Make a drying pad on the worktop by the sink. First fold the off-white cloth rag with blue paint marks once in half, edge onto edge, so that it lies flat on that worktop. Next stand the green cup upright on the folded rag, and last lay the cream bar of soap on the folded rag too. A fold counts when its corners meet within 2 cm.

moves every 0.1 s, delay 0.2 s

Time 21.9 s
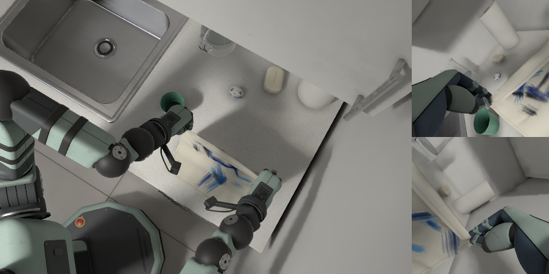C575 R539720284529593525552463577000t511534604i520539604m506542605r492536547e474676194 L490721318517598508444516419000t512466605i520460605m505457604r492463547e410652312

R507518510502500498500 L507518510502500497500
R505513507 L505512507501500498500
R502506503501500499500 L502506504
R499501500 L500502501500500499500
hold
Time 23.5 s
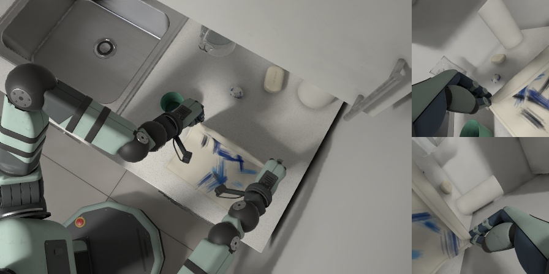C575 R545732293532591528550459576000t511534604i520539604m506542605r492536547e477688203 L496733327523597511445522419000t512466605i520460605m505457604r492463547e416659318

R491503486492500509500 L490503486498500506500
R489503484490500511500 L489504483497499507500
R488504483489499512500 L488505482496499509500
R488506482489499513500 L488506482496499510500
R487508481489500513500 L487509481495499509500
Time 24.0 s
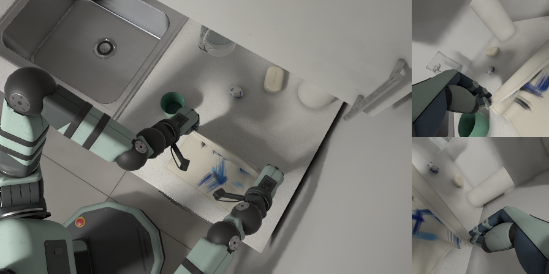C575 R540735286515598513555481581000t511534604i520539604m506542605r492536547e475685205 L491736319511599505444511418000t512466605i520460605m505457604r492463547e418657315

R486511480489500511500 L486512480494500509500
R482516476489500510500 L483517476493500508500
R480521472489500508500 L481521473491500507500
R481524472490500507500 L481525472490500507500
R482526475491500507500 L482526475490500507500
